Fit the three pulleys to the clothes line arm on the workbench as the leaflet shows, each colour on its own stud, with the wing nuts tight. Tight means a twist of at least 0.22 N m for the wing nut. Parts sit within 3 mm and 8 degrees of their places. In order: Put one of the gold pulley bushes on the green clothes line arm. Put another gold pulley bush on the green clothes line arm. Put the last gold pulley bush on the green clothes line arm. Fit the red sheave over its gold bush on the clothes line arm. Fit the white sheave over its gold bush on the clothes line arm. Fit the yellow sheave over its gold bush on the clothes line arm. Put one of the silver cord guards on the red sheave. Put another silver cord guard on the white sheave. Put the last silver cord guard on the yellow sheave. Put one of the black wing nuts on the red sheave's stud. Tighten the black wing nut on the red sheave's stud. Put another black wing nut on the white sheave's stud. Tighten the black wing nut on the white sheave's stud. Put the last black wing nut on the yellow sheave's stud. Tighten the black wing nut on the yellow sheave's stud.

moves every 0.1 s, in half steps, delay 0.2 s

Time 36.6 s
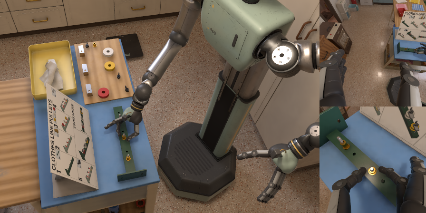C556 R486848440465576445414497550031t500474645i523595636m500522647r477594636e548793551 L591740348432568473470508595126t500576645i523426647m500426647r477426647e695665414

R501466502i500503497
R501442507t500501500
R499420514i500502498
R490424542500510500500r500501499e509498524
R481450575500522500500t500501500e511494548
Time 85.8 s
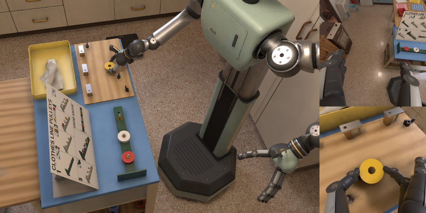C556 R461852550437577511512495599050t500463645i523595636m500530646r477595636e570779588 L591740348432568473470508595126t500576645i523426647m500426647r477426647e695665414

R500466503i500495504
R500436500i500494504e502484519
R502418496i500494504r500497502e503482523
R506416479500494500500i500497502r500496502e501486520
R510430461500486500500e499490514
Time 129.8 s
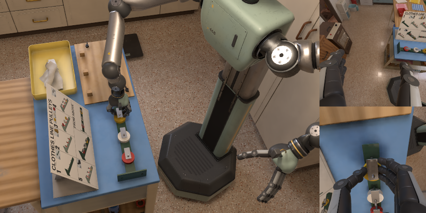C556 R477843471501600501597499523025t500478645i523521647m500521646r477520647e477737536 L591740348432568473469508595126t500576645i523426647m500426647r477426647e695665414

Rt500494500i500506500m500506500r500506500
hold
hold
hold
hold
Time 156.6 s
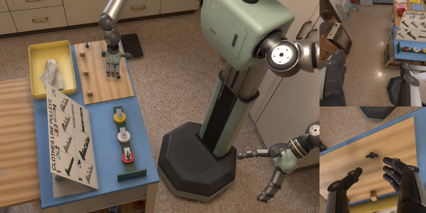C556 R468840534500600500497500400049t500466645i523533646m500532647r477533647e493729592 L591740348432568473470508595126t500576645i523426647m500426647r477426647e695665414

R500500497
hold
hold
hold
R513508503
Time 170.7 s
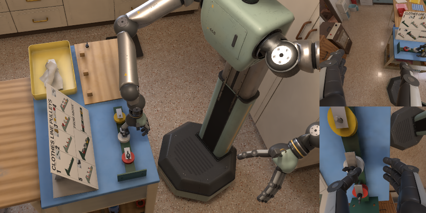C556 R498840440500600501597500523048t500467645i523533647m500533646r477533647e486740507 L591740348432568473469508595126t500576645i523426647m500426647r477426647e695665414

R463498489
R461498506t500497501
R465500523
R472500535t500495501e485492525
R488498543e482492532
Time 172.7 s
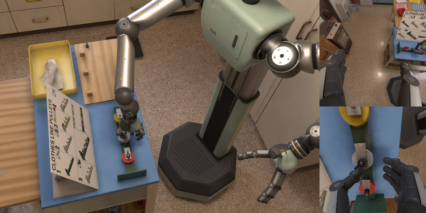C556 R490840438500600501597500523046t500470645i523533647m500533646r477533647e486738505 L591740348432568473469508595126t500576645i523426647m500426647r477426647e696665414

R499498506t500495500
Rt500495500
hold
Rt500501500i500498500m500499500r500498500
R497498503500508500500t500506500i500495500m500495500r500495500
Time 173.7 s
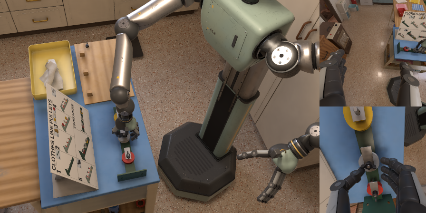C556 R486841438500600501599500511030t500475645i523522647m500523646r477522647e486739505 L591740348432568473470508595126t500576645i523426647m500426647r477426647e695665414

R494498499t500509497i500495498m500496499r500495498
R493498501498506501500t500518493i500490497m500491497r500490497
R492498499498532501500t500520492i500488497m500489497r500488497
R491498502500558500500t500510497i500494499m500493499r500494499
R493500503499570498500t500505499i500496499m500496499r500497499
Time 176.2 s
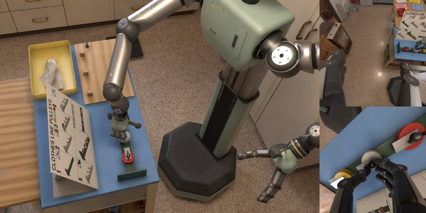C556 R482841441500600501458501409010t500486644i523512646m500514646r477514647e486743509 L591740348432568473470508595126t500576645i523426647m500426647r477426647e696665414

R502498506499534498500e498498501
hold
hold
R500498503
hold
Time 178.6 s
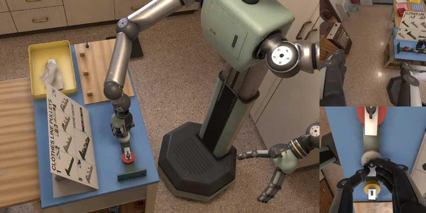C556 R483840443500600501405500469012t500485645i523513646m500514646r477514647e486746512 L591740348432568473469508595126t500576645i523426647m500426647r477426647e696665414

R498498501498478501500t500489500i500517500m500511500r500511500
R501498502t500488500i500512500m500512500r500512500
R503498503500498500500t500487500i500509500m500512500r500512500
R503498503498496501500m500509500r500509500
R503496503489478509500
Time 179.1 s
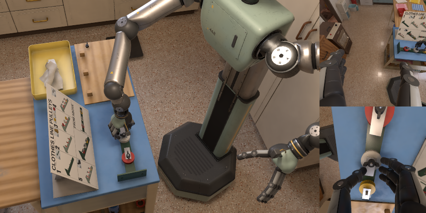C556 R483840443499600501411500455035t500473645i523530647m500526646r477526647e486744511 L591740348432568473470508595126t500576645i523426647m500426647r477426647e695665415

R501494504481458518500
R501490507480446524500
R503490507483440527500
R504490505487432528500e482482545
R503492503491428530500e483478537
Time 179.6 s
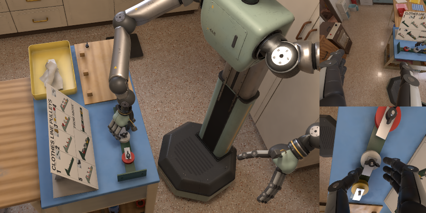C556 R483839443488598487431482430050t500465645i523533647m500533646r477533647e482743524 L591740348432568473470508595126t500576645i523426647m500426647r477426647e696665415

R501492502497426531500e486476527
R503494503502424532500e487476518
R501492504506424533500
R501492504511422532500
R504492502517420530500e490462485
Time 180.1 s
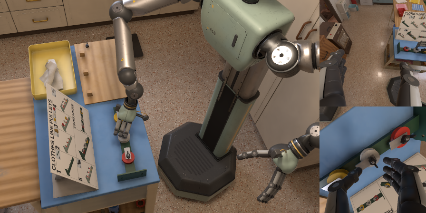C556 R483837443476593471498469405050t500465645i523533647m500533646r477533647e478737530 L591740348432568473470508595126t500576645i523426647m500426647r477426647e695665414

R504494499521422529500e492458471
R503496495524420527500
R505500493528422521500
R505500493529422517500e503460449
R505498493530424512500
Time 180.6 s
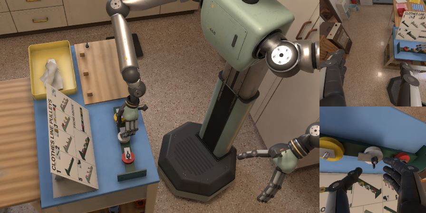C556 R484836441476592470575498434050t500465645i523533647m500533646r477533647e476727523 L591740348432568473469508595126t500576645i523426647m500426647r477426647e695665414

R504498492529426507500
R504498492531430503500
R504498492532432498500
R502498490531436493500
R504500492530442489500e529500441
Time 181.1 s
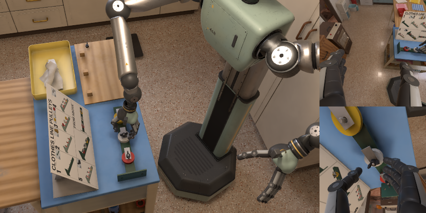C556 R484836439488598484599512499050t500465645i523533647m500533646r477533647e479718508 L591740348432568473469508595126t500576645i523426647m500426647r477426647e695665414

R504500492527450486500
R503514497517470489500
R500524500
R501520504
hold
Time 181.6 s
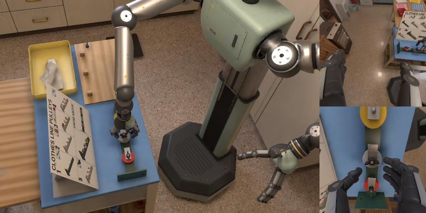C556 R485839437500600501594499535050t500465645i523533647m500533646r477533647e485720496 L591740348432568473470508595126t500576645i523426647m500426647r477426647e695665414

hold
hold
Rt500502500i500498500m500499500r500498500
R501500502500502500500t500506500i500494500m500495500r500495500
Rt500509500i500491500m500492500r500491500
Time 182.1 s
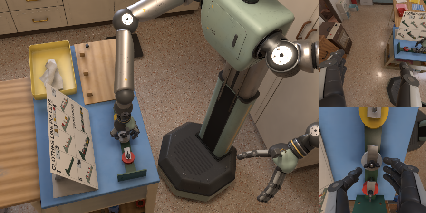C556 R485840437500600501594500535050t500465645i523533647m500533646r477533647e486721496 L591740348432568473469508595126t500576645i523426647m500426647r477426647e696665414

R500498503500502500500t500512500i500489500m500489500r500489500
R500498503t500513500i500488500m500488500r500488500
Rt500512500i500488500m500488500r500488500
Rt500506500i500494500m500495500r500495500
Rt500505500i500495500m500495500r500495500
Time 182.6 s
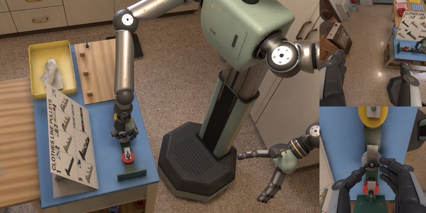C556 R485841437500600501594499534026t500477645i523521647m500521647r477521647e486721495 L591740348432568473470508595126t500576645i523426647m500426647r477426647e696665414

Rt500504498i500497499m500499499r500498499
Rt500510496i500494498m500495499r500495498
Rt500502500i500499500m500498500r500499500
R500498503498506501500
R497498503498532501500r500501501
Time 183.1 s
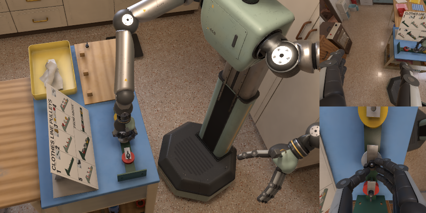C556 R485841437500600501594500533009t500487644i523512646m500514646r477513646e486721495 L591740348432568473469508595126t500576645i523426647m500426647r477426647e696665414

R494500502500558500500i500501500
R493500503500572500500t500498500
R493498503500574500500i500501500
R491500505500576500500
R492498506500574500500
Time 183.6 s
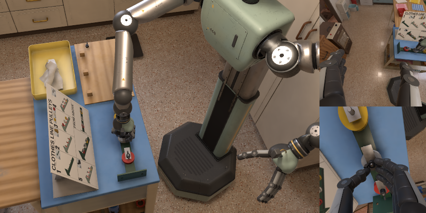C556 R484841437500600501597500477011t500485645i523513647m500514646r477514647e485726498 L591740348432568473469508595126t500576645i523426647m500426647r477426647e696665414

R493498508500574500500i500501500
R493500508500568500500t500498501e501516507
R497500505500544500500t500498501e501506502
Rt500497501
hold
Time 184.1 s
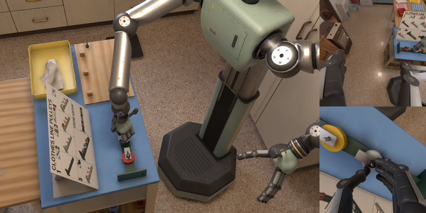C556 R482841438500600501572501430012t500485645i523514647m500514646r477514647e485730501 L591740348432568473470508595126t500576645i523426647m500426647r477426647e696665415

hold
R499498506500528500500t500498501
R496498508500556500500
R496498508500566500500
R496498508498564501500
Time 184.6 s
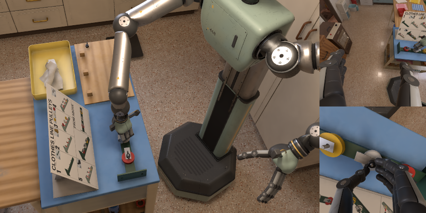C556 R482841438500600501551501414012t500484645i523514646m500514646r477514647e485732502 L591740348432568473470508595126t500576645i523426647m500426647r477426647e696665415

R498498507498542501500
hold
hold
R499498506499528498500
R499498508499552498500
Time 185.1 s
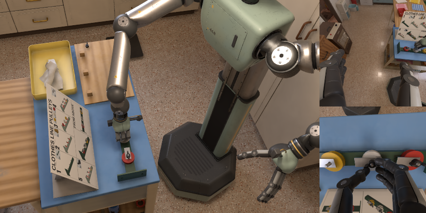C556 R481841439499600501527501404013t500484645i523514646m500514646r477514647e485734504 L591740348432568473469508595126t500576645i523426647m500426647r477426647e696665415

R498498507500540500500
hold
R500498503
hold
R500498503500500500500t500497500i500503501m500502500r500501500
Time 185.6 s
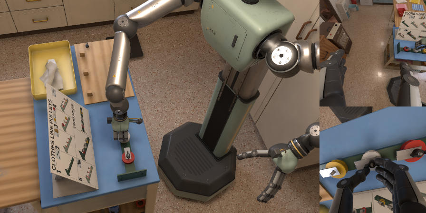C556 R481841439500600501506501400012t500484645i523514646m500514646r477514647e485736505 L591740348432568473469508595126t500576645i523426647m500426647r477426647e696665415

R500498503500486500500t500493500i500507500m500505500r500505500
R500496500500472500500t500488500i500512500m500509500r500508500e501488489
R500480500500480500500t500484500i500516500m500510500r500510500
R501462504497492500500i500515500m500507500
R495448525492484506500t500496500
R486446553486472514500i500501500m500502500r500503500
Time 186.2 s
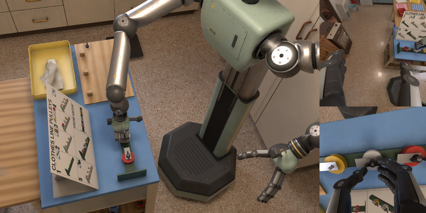C556 R481838439500600501520501402032t500473645i523525647m500523646r477522647e483733506 L591740348432568473470508595126t500576645i523426647m500426647r477426647e695665414

R476462581484462518500t500503500i500496500
R471486598488458520500t500501500i500499500r500501500e466470617
R468496603492456522500i500497500m500501500r500501500
R469498605497454525500i500499500m500502500r500501500
R469500602501452527500
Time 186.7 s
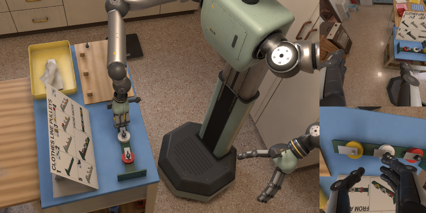C556 R475829457487598488550496413036t500472645i523528646m500525646r477526647e474724535 L591740348432568473470508595126t500576645i523426647m500426647r477426647e696665415

R468500603507450528500t500499500r500501500
R468500600511450527500m500501500r500501500e507476592
R468500600516448526500t500498500i500501500m500501500r500501500
R465498603521446526500t500499500r500501500
R466498602526446525500t500499500m500501500r500502500
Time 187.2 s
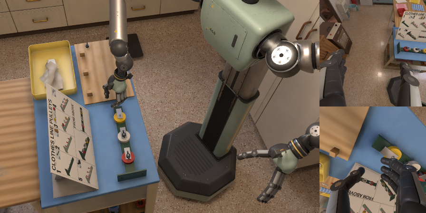C556 R465829487469594483584519450039t500471645i523527646m500527647r477527647e476719562 L591740348432568473470508595126t500576645i523426647m500426647r477426647e696665414

R467498599530446522500t500499500i500501500m500501500
R467500599532446518500i500501500m500502500e532494574
R465500600534444514500t500499500
R466500602537444511500t500498500i500501500r500501500e538496569
R467496599538446508500i500501500
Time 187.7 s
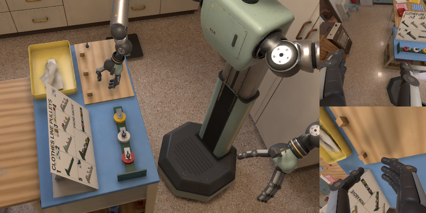C556 R457829512460591490592540500041t500470645i523529646m500529647r477529647e484716584 L590740348432568473470508595126t500576645i523426647m500426647r477426647e695665414

R465498600538446503500i500502500m500501500r500501500
R464498599536446497500r500501500
R464498599535446492500t500499500m500501500r500502500
R466498602532446489500t500499500m500501500r500501500
R467498599527446486500t500498500i500501500m500502500r500501500
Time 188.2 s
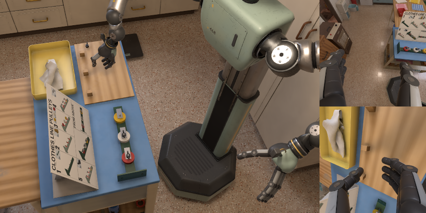C556 R447829542463593501573528562044t500468645i523530646m500530647r477530647e494713597 L590740348432568473470508595126t500576645i523426647m500426647r477426647e695665414

R467498599525448483500r500501500
R464496599521448481500i500501500
R462496600516450479500i500501500r500501500
R464498601511452478500t500498500i500502500m500501500r500502500
R466502597507454477500
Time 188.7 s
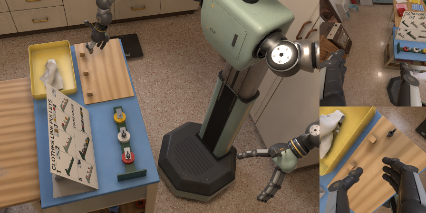C556 R439828567476597506541505591047t500467645i523531646m500532647r477531647e499712603 L590740348432568473470508595126t500576645i523426647m500426647r477426647e695665414

R470510586502456477500t500499500
R478528564500458477500
R488544536496466480500
R496544514497480487500
R501536504
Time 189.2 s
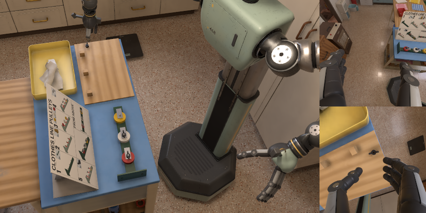C556 R431835589498600501498499600049t500466645i523533646m500532647r477533647e491715594 L590740349432568473470508595126t500576645i523426647m500426647r477426647e695665414

R504520502
hold
hold
hold
hold
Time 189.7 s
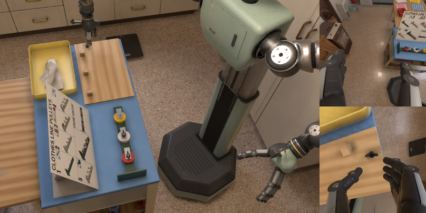C556 R431840590500600500496500600049t500466645i523533646m500532647r477533647e489718591 L590740349432568473470508595126t500576645i523426647m500426647r477426647e695665414

hold
R500498497
R502496496
hold
R503498500
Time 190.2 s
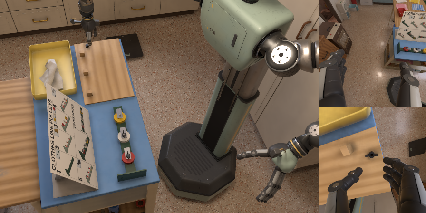C556 R431840589500600501496499600049t500466645i523533646m500532647r477533647e489718590 L590740348432568473470508595126t500576645i523426647m500426647r477426647e695665414

hold
hold
R490508500500498500500
R478520502
R476530502500498500500
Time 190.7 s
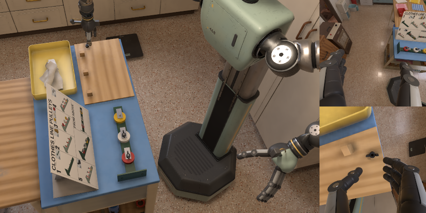C556 R429841589500600500495500600049t500466645i523533646m500532647r477533647e488719589 L591740349432568473469508595126t500576645i523426647m500426647r477426647e695665414

R477534503
R486532501
R497526500t500502500i500499500m500498500r500498500
R504516502t500505500i500495500m500495500r500495500
Ri500492500r500491500
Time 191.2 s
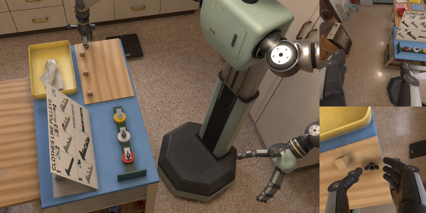C556 R425850589500600500494500600048t500466645i523533646m500532647r477532647e484728579 L590740348432568473470508595126t500576645i523426647m500426647r477426647e695665414

Rt500505500i500495500m500495500r500495500
Rt500505500i500495500m500495500r500495500
Rt500505500i500496500m500495500r500496500
Rt500501500i500500501m500499500r500499500
Rt500507498i500497499m500497499r500496499
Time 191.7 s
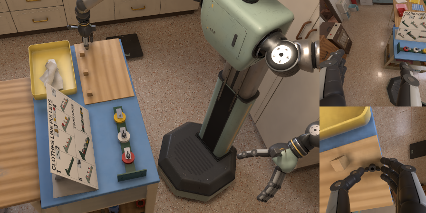C556 R425850590500600500494500600036t500472645i523525646m500525647r477525647e484729579 L590740348432568473470508595126t500576645i523426647m500426647r477426647e695665414

Rt500515495i500494498m500493498r500493498
Rt500521492i500489497m500489497r500489497
Rt500518493m500487496
Rt500515495i500493498m500482495r500493498
Rt500510498i500497500m500484497r500497500
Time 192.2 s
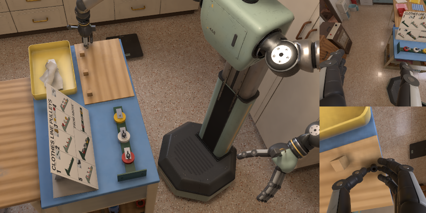C556 R425850590500600500494500600032t500481642i523516644m500530647r477514644e484729579 L590740348432568473470508595126t500576645i523426647m500426647r477426647e695665414

Rt500506499i500501501m500485497r500501501
Rt500503500i500503502m500487498r500503502
Rt500501500i500505501m500488497r500505501
R503498500t500499500i500505501m500490498r500505501
Ri500504501m500491498r500504501
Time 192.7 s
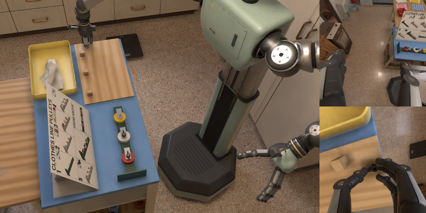C556 R425850590500600500494500600033t500479644i523516645m500529647r477515645e484729579 L590740348432568473470508595126t500576645i523426647m500426647r477426647e695665414

Rt500499500i500503501m500493499r500503501
hold
Rt500502500m500492498
R503488500t500505499m500492498r500499500
R503472500t500506499i500499500m500492498
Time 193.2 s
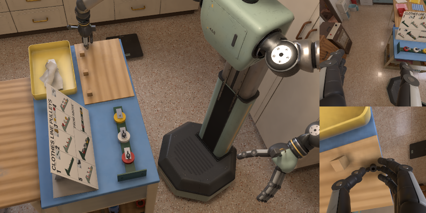C556 R425850590500600500494500600034t500475645i523521646m500526647r477519646e484729579 L590740348432568473470508595126t500576645i523426647m500426647r477426647e695665414

R504446499
R503420497m500494499
R512416483502504506500t500504499i500501500r500501500
R524428457505512516500t500502500m500494499
R536446433504518525500i500502500m500495499r500502500
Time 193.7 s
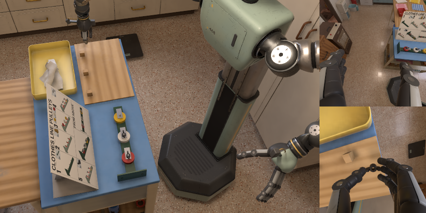C556 R426833587496600502497498600033t500475645i523520646m500526647r477518646e488717589 L590740348432568473470508595126t500576645i523426647m500426647r477426647e695665414

R542472415501524527500t500501500
R546492404499526527500m500496499
R546500401496526527500r500501500
R546500401490528526500
R547500403485530523500t500503499m500495499
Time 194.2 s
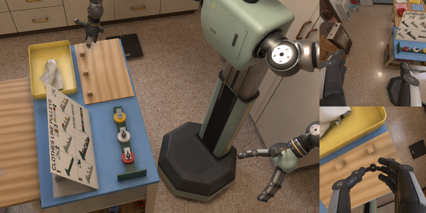C556 R435828566474596506518498598034t500474645i523522646m500526647r477520646e498713601 L591740348432568473469508595126t500576645i523426647m500426647r477426647e695665414

R550500403481532518500m500494499
R549500404479532515500t500504499i500499500r500499500
R544500405476530512500
R544500405474530506500t500505499
R546500404472530500500t500504499e468508454
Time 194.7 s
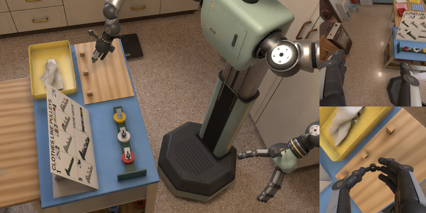C556 R448829536458591499546522586034t500474645i523521646m500526647r477520646e494715597 L591740348432568473470508595126t500576645i523426647m500426647r477426647e695665414

R544498405473530496500m500495499e464508449
R543498406476530489500t500502499i500501500
R546500404477532485500m500496499r500501500
R544498405479532481500
R543498404484530477500m500495498
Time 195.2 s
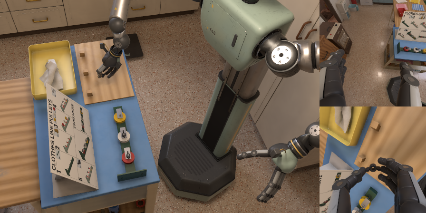C556 R459829510464593490570534562034t500474645i523521646m500526647r477520646e484719583 L590740348432568473469508595126t500576645i523426647m500426647r477426647e695665414

R541500405490530475500t500505499i500499500m500493498r500499500
R541500405493530472500t500508498i500497499m500492498r500497499
R542498402497530471500t500510497i500496499m500492498r500496499e473510390
R541498405503526472500
R540500406509524472500t500507498i500499500m500493498r500499500e487504372
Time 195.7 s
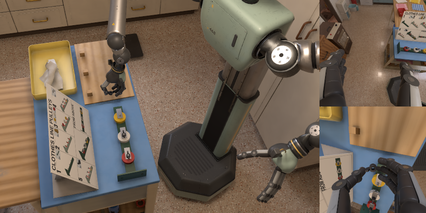C556 R469829486481598490589521539033t500475645i523520646m500526647r477518646e476723559 L590740348432568473469508595126t500576645i523426647m500426647r477426647e695665414

R536508420514524473500t500504499i500501500r500501500
R527512435514518479500t500503500i500502501m500493499r500502501
R516524466t500502500
R505526493502502499500
Rt500502499i500501500m500494498r500501500
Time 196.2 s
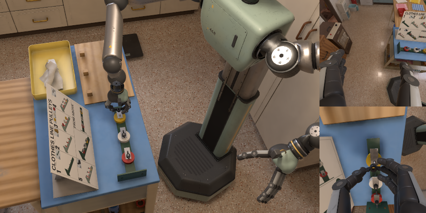C556 R477833466500600501597500524034t500475645i523520646m500526647r477519646e475726532 L591740347432568473469508595126t500576645i523426647m500426647r477426647e695665414

R499502506i500502500m500495499r500501500
Rt500502499r500502500
Ri500501500m500495499r500501500
Rt500505499i500499500m500493499r500499500
Rt500508498i500497499m500491498r500497499
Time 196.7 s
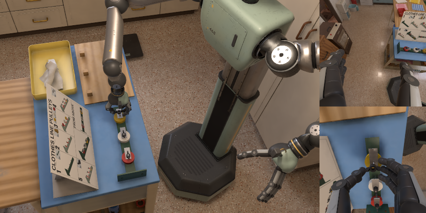C556 R477835466500600501597500524034t500474645i523522646m500526647r477520646e475728531 L591740348432568473469508595126t500576645i523426647m500426647r477426647e696665414

Rt500509498
Rt500508498
R498498504t500506498m500493498
Rt500504499i500501500m500494498r500501500
Rt500502500i500502501r500502501
